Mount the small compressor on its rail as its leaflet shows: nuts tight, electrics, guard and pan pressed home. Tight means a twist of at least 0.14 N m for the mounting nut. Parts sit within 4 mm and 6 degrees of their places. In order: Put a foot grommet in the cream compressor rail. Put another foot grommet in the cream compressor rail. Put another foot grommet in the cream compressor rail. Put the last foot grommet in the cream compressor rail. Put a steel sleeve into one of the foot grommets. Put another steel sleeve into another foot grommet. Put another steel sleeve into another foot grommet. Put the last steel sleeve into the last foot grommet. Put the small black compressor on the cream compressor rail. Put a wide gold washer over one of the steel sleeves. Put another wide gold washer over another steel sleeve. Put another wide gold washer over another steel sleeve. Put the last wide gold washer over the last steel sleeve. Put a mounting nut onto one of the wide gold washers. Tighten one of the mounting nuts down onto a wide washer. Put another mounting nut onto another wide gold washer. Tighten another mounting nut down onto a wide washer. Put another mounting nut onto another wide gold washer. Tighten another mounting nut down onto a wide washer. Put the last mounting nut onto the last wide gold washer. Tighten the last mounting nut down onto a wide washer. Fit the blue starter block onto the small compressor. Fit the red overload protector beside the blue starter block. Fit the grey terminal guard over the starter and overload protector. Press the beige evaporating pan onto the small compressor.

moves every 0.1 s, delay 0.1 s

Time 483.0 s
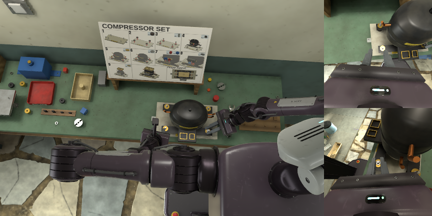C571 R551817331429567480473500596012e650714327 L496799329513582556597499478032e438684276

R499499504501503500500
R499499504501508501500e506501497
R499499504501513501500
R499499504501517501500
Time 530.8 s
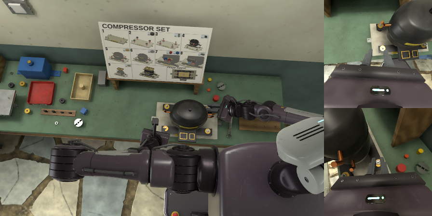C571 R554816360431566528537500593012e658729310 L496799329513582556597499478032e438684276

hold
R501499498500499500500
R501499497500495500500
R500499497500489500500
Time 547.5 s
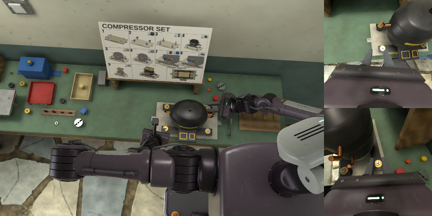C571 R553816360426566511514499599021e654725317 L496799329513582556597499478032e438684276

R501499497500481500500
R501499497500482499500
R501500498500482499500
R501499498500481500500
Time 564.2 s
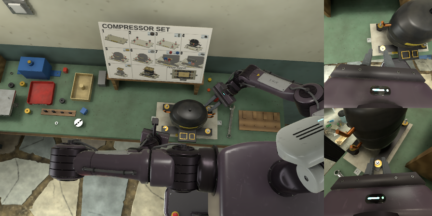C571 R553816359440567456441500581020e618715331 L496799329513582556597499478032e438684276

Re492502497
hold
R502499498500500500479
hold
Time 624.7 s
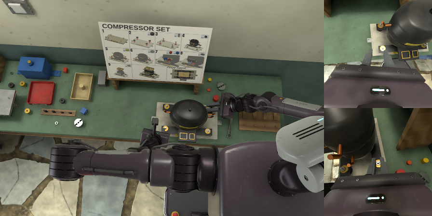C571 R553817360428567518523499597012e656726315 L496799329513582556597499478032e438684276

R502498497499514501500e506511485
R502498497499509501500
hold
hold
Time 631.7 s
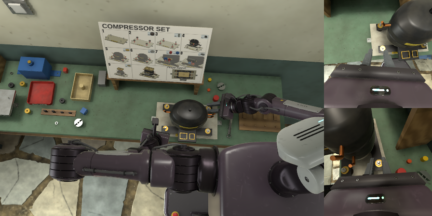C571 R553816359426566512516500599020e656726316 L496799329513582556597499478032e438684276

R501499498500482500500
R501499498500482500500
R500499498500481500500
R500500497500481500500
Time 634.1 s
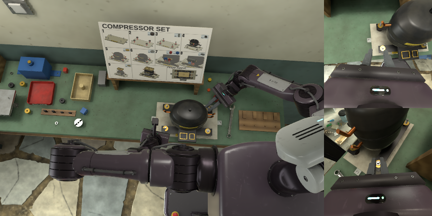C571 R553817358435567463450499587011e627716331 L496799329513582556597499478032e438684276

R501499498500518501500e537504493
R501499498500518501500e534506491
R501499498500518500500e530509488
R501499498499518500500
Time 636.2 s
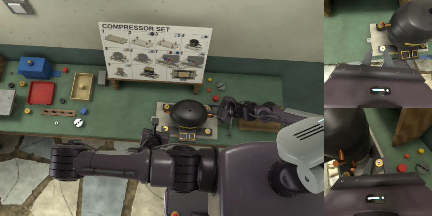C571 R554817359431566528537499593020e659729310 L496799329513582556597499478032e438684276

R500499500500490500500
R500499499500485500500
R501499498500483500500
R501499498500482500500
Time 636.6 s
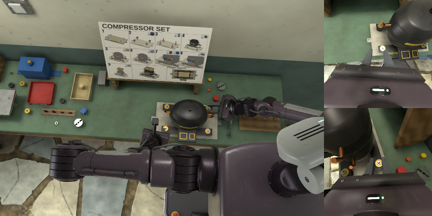C571 R553816359427566516520499598020e656726315 L496799329513582556597499478032e438684276

R501499498500481500500
R501499498500481500500
R501499498500482500500
R500500498500482500500
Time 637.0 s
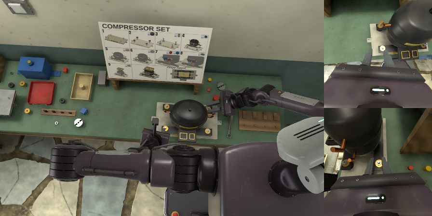C571 R553816359425566494491499600020e648721323 L496799329513582556597499478032e438684276

R500500497500481499500
R501499497500481499500
R501499498500482500500
R502499498500482500500
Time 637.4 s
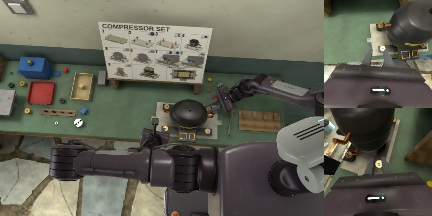C571 R553817358430567473463499593020e635717329 L496799329513582556597499478032e438684276

R502499498500482500500
R501499499500485500500
R501499499501488500500
R502499498501493500500
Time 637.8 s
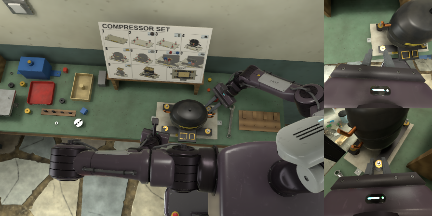C571 R553817358439566457442499581020e619716331 L496799329513582556597499478032e438684276

hold
hold
R501499498500500500479
hold
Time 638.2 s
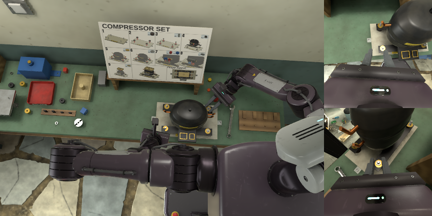C571 R554817358441567455438499579020e618716330 L496799329513582556597499478032e438684276

hold
hold
hold
hold
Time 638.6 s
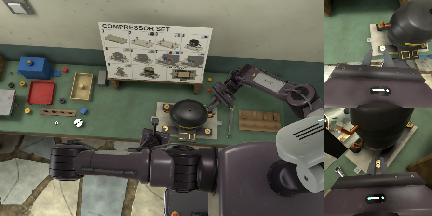C571 R553817358441567455438499579011e617716330 L496799329513582556597499478032e438684276

R501499498500501500500
R501499498500505500500
R501500498500510499500
R501500498499514500500
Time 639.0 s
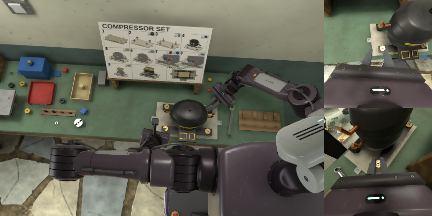C571 R553817358438567458443499582011e623716331 L496799329513582556597499478032e438684276

R501499498499517500500
R501499498500518500500
R501499498500518500500
R501499498499518500500
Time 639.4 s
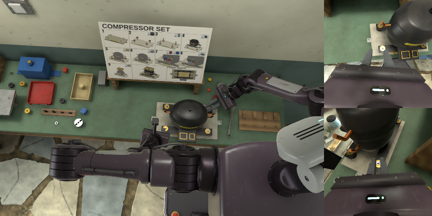C571 R553817359429567476467499594011e640719327 L496799329513582556597499478032e438684276

R501499498499518500500
R501499498499518500500
R501499498499518501500
R502499498499518501500
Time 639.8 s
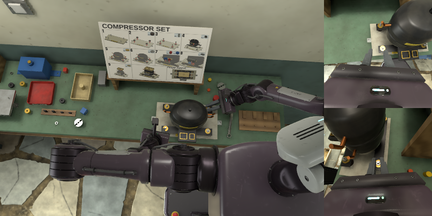C571 R553817359426567497495499600011e651723320 L496799329513582556597499478032e438684276

R502499498500518501500
R502499498500518500500
R502499498499517500500
R502499498499515501500
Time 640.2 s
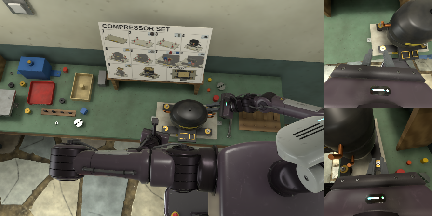C571 R553817360428567518523499597011e657728313 L496799329513582556597499478032e438684276

R502498498499512501500
R502498497499507500500
hold
hold
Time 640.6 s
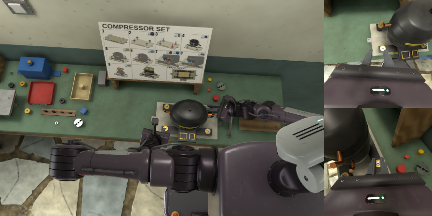C571 R553817360431566528537499593011e658730310 L496799329513582556597499478032e438684276

R502499497500500500514
R502499497500500500510
hold
hold
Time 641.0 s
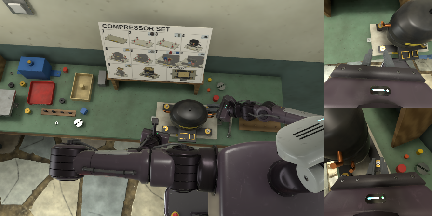C571 R553817360431566529538499593023e658730310 L496799329513582556597499478032e438684276

R502499498500499500500
R500499499500494500500
R500499499500489500500
R500499499500485500500
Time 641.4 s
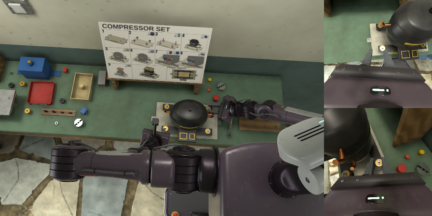C571 R553816359429566522529499596021e658728312 L496799329513582556597499478032e438684276

R501500499500483500500
R500499498500482500500
R501500497500481500500
R500499498500481500500
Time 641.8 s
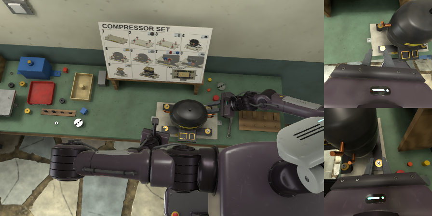C571 R553816359425566505506499600021e654725317 L496799329513582556597499478032e438684276

R501499498500482500500
R501499497500482500500
R501500497500482500500
R501500498500481500500
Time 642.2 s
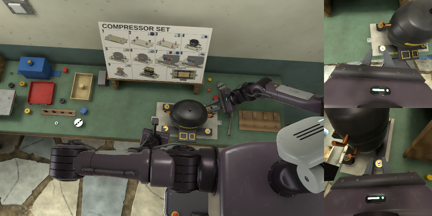C571 R553817358427566481474499597021e642720326 L496799329513582556597499478032e438684276

R501499498500481499500
R501499498500482499500
R501499498500483500500
R501499498500485500500
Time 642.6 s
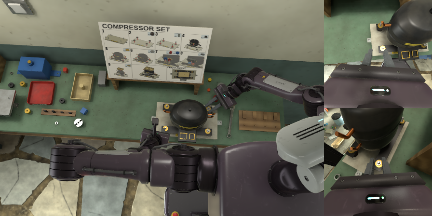C571 R553817358436566462448499585021e626716331 L496799329513582556597499478032e438684276

R501498499500487500500
R502498498500493500500
R501499498
R502500498
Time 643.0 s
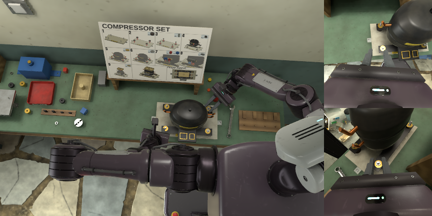C571 R553817358441566454438499579021e617716330 L496799329513582556597499478032e438684276

R502499498500500500478
R502499498
hold
hold
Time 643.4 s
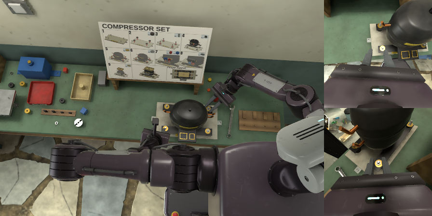C571 R554817358441566454438500579019e617716330 L496799329513582556597499478032e438684276

hold
hold
hold
R501499497500505500500
R501500497500511500500
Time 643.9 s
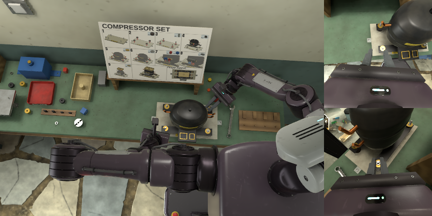C571 R553817358440567456441500581011e619716331 L496799329513582556597499478032e438684276

R501500498500515500500
R501500498500517500500
R501500498500518500500
R501500498500519500500
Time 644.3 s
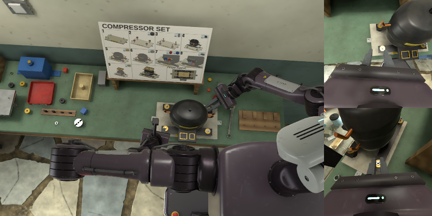C571 R553817359431567472462499593011e635718329 L496799329513582556597499478032e438684276

R501500498500519500500
R501500498499519501500
R501499498499520501500
R501499498499520500500
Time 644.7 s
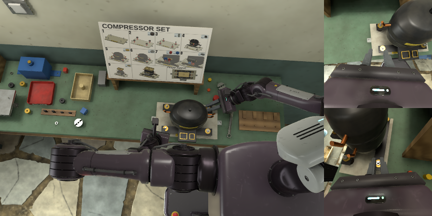C571 R553817359426566493489499599011e649722322 L496799329513582556597499478032e438684276

R501499498499520500500
R501499498499520500500e516509484
R502499498499520501500e513509484
R502500498499520501500
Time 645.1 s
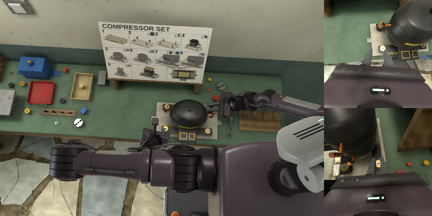C571 R553816360426566514518499598012e656726315 L496799329513582556597499478032e438684276

R502501498499517500500
R503503497499513499500
R503503497499508499500
hold
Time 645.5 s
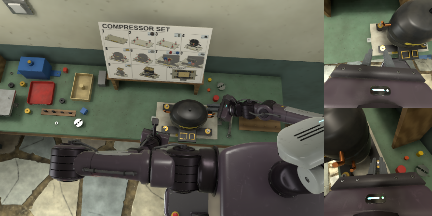C571 R553816360430566528536499593007e658729310 L496799329513582556597499478032e438684276

hold
R502503496499501499514
hold
hold
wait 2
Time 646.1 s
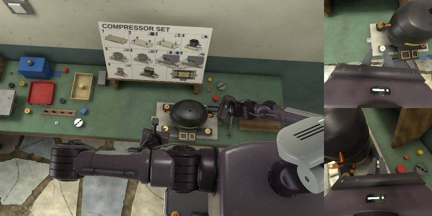C571 R553816359430566528537500593020e658729310 L496799329513582556597499478032e438684276

hold
R501499500500499500500
R501499500501495500500
R500500499501491500500
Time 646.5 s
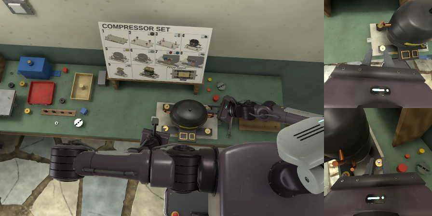C571 R553816359430566526534499594021e658729311 L496799329513582556597499478032e438684276

R500500498500486500500
R501499499500483500500
R501499498500482500500
R501499498500483500500
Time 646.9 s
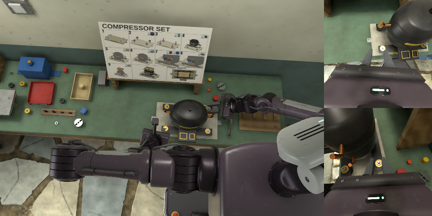C571 R553817359426566508510499599021e654725317 L496799329513582556597499478032e438684276

R501498498500485500500
R501499498500488500500
R501499499500494500500
R501499499
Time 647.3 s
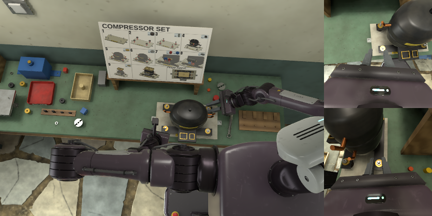C571 R553816359425566495493499600021e650722321 L496799329513582556597499478032e438684276

hold
R501500499500500500500
hold
R501499499
R501499499
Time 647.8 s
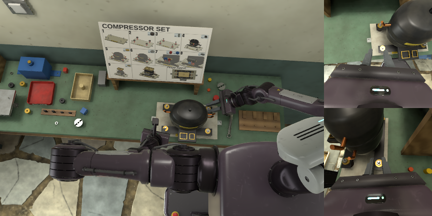C571 R553817359425566495493499600021e650722322 L496799329513582556597499478032e438684276

R501501499
R500502500500500500479
hold
hold
hold
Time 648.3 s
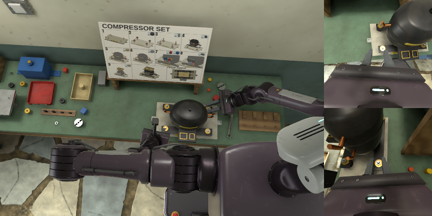C571 R553817359425566495493500600021e649723322 L496799329513582556597499478032e438684276

hold
hold
hold
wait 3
R502500499500504500500
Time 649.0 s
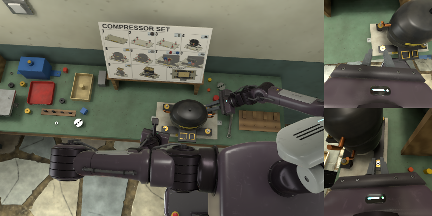C571 R553817359425566495493499600012e649723322 L496799329513582556597499478032e438684276

R502500499500509500500
R501500499500513500500
R501500499500516500500
R502500499500515500500
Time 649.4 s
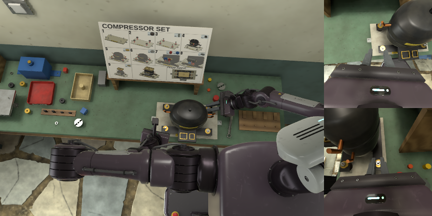C571 R553817360426566507509499600012e654725317 L496799329513582556597499478032e438684276

R501500499500512500500
R501500498499508500500
R501500498
hold
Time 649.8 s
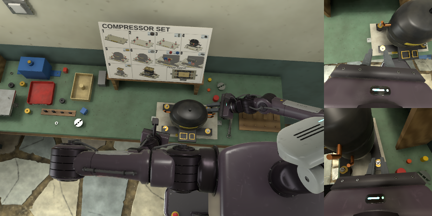C571 R553817360427567515520499598013e656727315 L496799329513582556597499478032e438684276

hold
R501500498500501500514
R501500498500501500511
hold
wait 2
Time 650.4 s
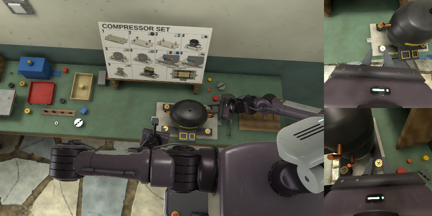C571 R553817359427567515520500598024e656727314 L496799329513582556597499478032e438684276

hold
hold
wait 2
R505495498
R511490497
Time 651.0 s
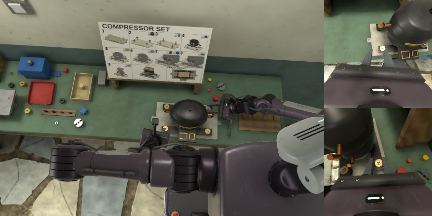C571 R554817359427567516521500598024e657727314 L496799329513582556597499478032e438684276

R516485496
R521482494500500501500
R528482487500501504500
R533485479500501508500
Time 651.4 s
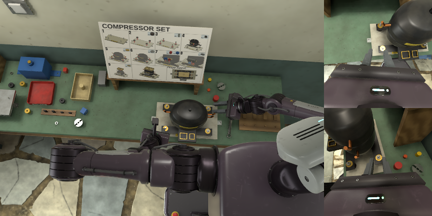C571 R563810356426565516522500598024e668722310 L496799329513582556597499478032e438684276

R534486476501502510500
R534486477501503509500
R534485477501503509500
R534485477501503509500
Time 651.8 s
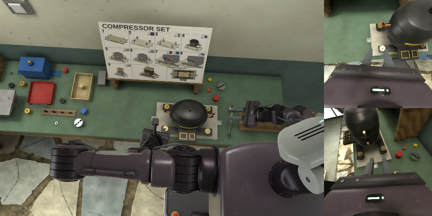C571 R579803346418554520525502597024e682717297 L496799329513582556597499478032e438684276

R534485477501503508500
R534484477502504507500
R534484477502504507500
R534484477502503506500
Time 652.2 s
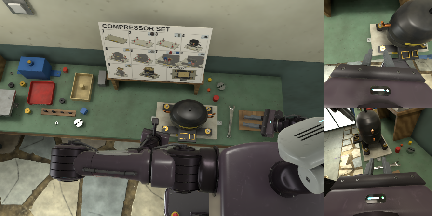C571 R594797336414545526531503595024e692708283 L496799329513582556597499478032e438684276

R535484477502503505500
R535484476502503505500
R534485476502502505500
R534486476502502504500
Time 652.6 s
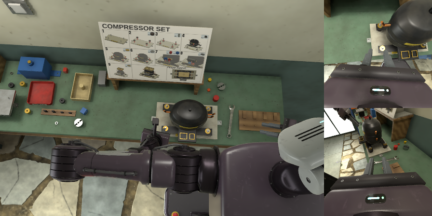C571 R607790327413539531534503594024e697699274 L496799329513582556597499478032e438684276

R534486475501502503500
R534486475501501502500
R533486476502501502500
R534486476
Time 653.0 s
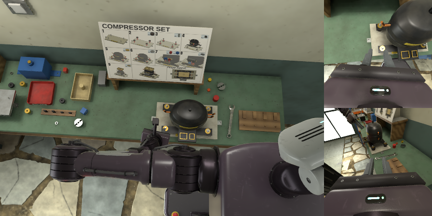C571 R625783316413534534537502593024e700685264 L496799329513582556597500478032e438684276

R534485475501499500500
R533486475
R533485475500498500500
R534485475500497499500
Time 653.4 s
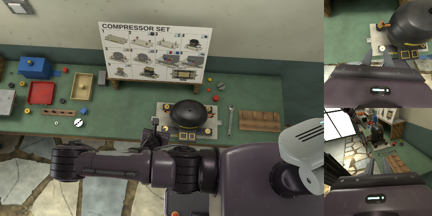C571 R640777305412535533535501593024e700673258 L496799329513582556597500478032e438684276

R533485475500496498500e496477487
R531485475500495498500
R527487478500495498500
R522489482499496498500
